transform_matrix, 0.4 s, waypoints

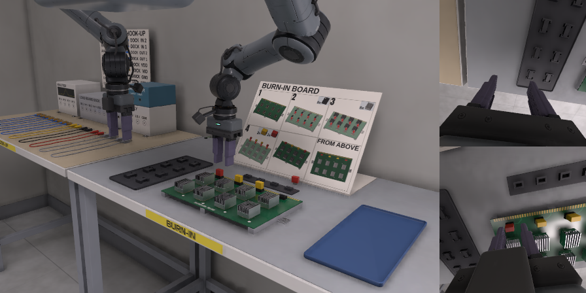R 387 79 72, 0 1 -100, 0 -100 -1, 32. L 240 371 123, 0 0 -100, 0 -100 0, 60. Base. Camera -408 -631 403, 71 65 -26, 68 -74 1
right matrix: 1.000 0.003 0.002 0.387 0.003 -1.000 0.005 0.079 0.002 -0.005 -1.000 0.072; gripper: 0.032
left matrix: 1.000 0.002 -0.002 0.240 0.002 -1.000 -0.005 0.371 -0.002 0.005 -1.000 0.123; gripper: 0.060
base: 0.000 0.000 0.000

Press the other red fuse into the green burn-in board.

right matrix: 0.985 0.170 -0.003 0.488 0.170 -0.985 0.000 -0.037 -0.003 0.000 -1.000 0.078
left matrix: 1.000 0.002 -0.002 0.240 0.002 -1.000 -0.004 0.371 -0.002 0.004 -1.000 0.123
